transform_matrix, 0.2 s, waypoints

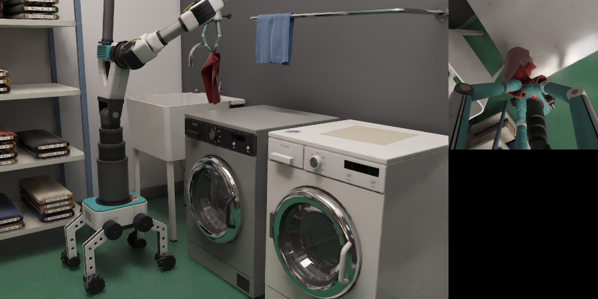R 522 -201 1189, 0 1 -100, -87 -49 0, 8, tips 0 -9 199, 1 5 197, -16 6 199. Base. Camera -953 -2277 1242, 58 78 -23, 80 -60 0
matrix: 0.493 -0.870 -0.002 0.522 -0.870 -0.493 0.006 -0.201 -0.006 -0.001 -1.000 1.189; gripper: 0.008; thumb: 0.000 -0.009 0.199; index: 0.001 0.005 0.197; middle: -0.016 0.006 0.199
base: 0.000 0.000 0.000

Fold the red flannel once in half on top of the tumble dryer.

matrix: 0.501 -0.866 -0.001 0.521 -0.865 -0.501 -0.019 -0.201 0.016 0.011 -1.000 1.188; gripper: 0.000; thumb: 0.000 -0.002 0.196; index: -0.003 -0.001 0.195; middle: -0.004 0.002 0.195
